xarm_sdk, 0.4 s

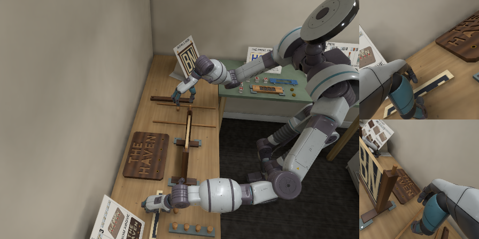R 718 -87 995, 0 -1 -100, 97 25 0, 60, tips 21 18 153, 29 98 154, 6 98 154. L 902 473 768, 0 0 -100, -99 16 0, 28, tips 24 -25 133, 25 -92 135, 8 -54 93. Base. Camera 859 1012 1994, -7 -69 -72, -100 8 2
right.set_servo_cartesian([718.3, -87.4, 995.4, -179.9, 0.4, 104.7])
right.set_gripper_position(429)
right.move_thumb(21.2, 17.8, 153.1)
right.move_index(29.4, 98.1, 154.4)
right.move_middle(6.0, 98.4, 154.3)
left.set_servo_cartesian([901.8, 472.8, 768.2, -179.9, -0.2, -99.4])
left.set_gripper_position(198)
left.move_thumb(24.1, -24.8, 133.3)
left.move_index(24.6, -91.6, 135.2)
left.move_middle(8.4, -54.0, 93.3)
base.move(0.0, 0.0, 0.0)

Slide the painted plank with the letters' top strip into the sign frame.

right.set_servo_cartesian([718.3, -87.3, 995.5, -179.9, 0.3, 104.7])
right.set_gripper_position(433)
right.move_thumb(21.3, 17.4, 153.2)
right.move_index(29.4, 98.4, 154.4)
right.move_middle(5.6, 98.3, 154.4)
left.set_servo_cartesian([902.3, 472.9, 746.7, -179.8, -0.1, -99.4])
left.set_gripper_position(116)
left.move_thumb(24.1, -34.1, 133.2)
left.move_index(25.6, -83.3, 135.2)
left.move_middle(9.1, -54.0, 92.9)
